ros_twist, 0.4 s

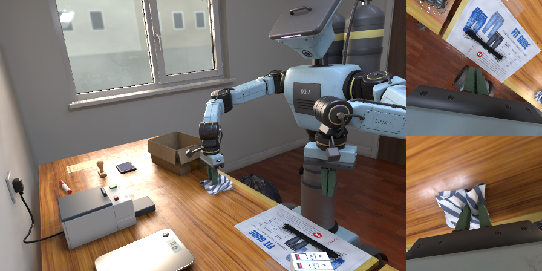R 544 -80 16, 1 0 -100, -9 -100 0, 18. L 471 369 139, 0 0 -100, 42 -91 0, 3. Camera 1046 757 510, -47 -83 -30, -85 52 -9

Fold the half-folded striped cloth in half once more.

right_twist: {linear: {x: 0.001, y: 0.008, z: 0.000}, angular: {x: -0.01, y: 0.01, z: 0.00}}
right_gripper: {position: 0.008}
left_twist: {linear: {x: 0.000, y: 0.000, z: 0.000}, angular: {x: 0.00, y: 0.00, z: 0.00}}
left_gripper: {position: 0.006}
